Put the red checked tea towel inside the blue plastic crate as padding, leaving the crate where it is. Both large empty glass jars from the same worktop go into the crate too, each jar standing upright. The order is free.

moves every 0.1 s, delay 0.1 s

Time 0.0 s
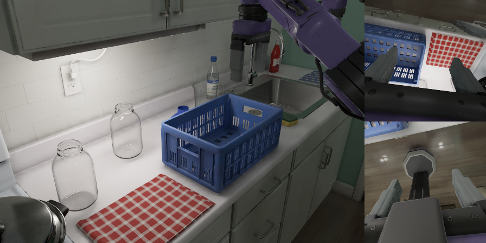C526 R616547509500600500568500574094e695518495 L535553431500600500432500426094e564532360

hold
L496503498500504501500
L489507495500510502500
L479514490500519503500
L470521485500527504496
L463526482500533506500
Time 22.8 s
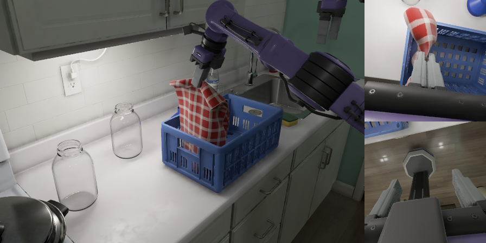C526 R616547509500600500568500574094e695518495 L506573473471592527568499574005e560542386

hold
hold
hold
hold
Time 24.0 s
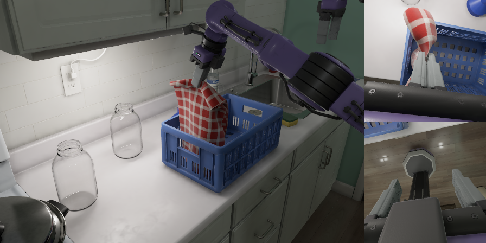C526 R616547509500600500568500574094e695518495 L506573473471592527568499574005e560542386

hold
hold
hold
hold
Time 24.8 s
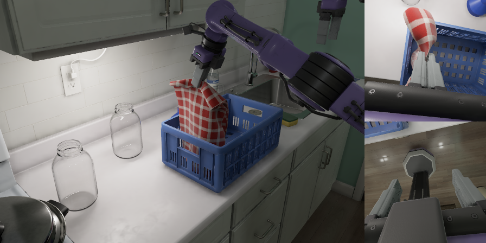C526 R616547509500600500568500574094e695518495 L506573473471592527568499574005e560542386

hold
hold
hold
hold
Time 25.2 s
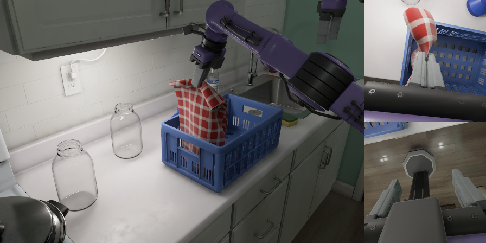C526 R616547509500600500568500574094e695518495 L506573473471592527568499574005e560542386

hold
hold
L506508506
L513518513
L521531522
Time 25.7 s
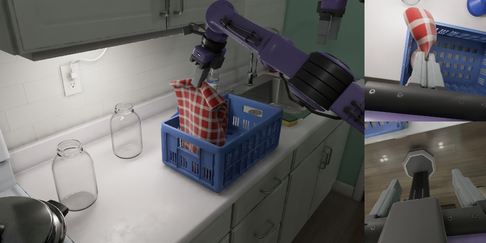C526 R616547509500600500568500574094e695518495 L506573473471592527568499574005e560542386

L526538528499501500500
L530543532
L531545534500502500500
L532545534500502500500
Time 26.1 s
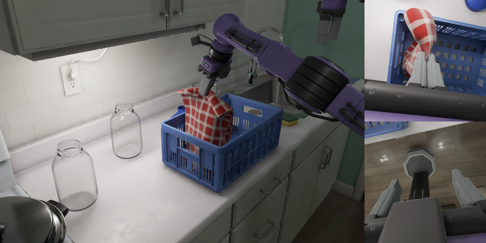C526 R616547509500600500568500574094e695518495 L513584480471592527568500573005e559544388

L531545533
L531545533500502500500
L530545533
L531545533500502499500
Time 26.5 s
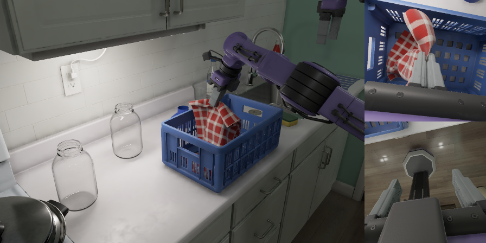C526 R616547509500600500568500574094e695518495 L522598491472592527569500572005e559549395

L531545533
L531545533
L530545533500501500500
L530545532499502500500
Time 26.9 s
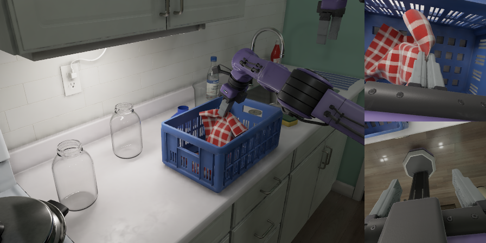C526 R616547509500600500568500574094e695518495 L532612501473592527571500571005e561555404

L530545531
L527545528
L524545525500501500500
L520545520501502500500
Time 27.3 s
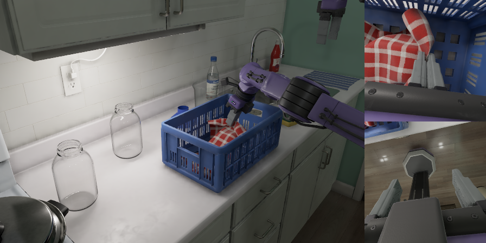C526 R616547509500600500568500574094e695518495 L541626511474593526572501570005e566563414

L517544516
L514539513
L511533510500501500537
L507522507
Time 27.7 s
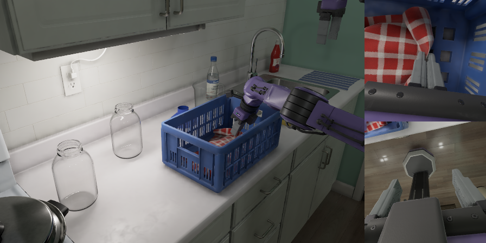C526 R616547509500600500568500574094e695518495 L547640517474593527573500569005e570571420

hold
hold
hold
hold
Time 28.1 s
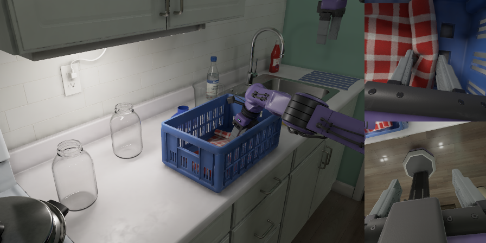C526 R616547509500600500568500574094e695518495 L549645519474593527573500568042e572575423

hold
hold
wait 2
R500508507500501500500 L497488498502501501500
R500518516500502500500 L494476497503501503500
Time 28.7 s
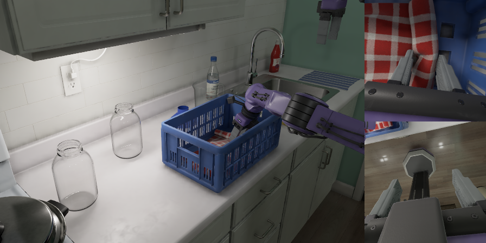C526 R616547509500600500568500574094e695518495 L549645519474593527573500568042e572575423

R500532528500503500500e504509515 L489461496506502504500
R500542536500504500500e502502504 L488452494507502505503
R500550542500505500500e498496494 L491445490509503506500e483460471
R500552545500506500500e493493488 L497441485511503508509
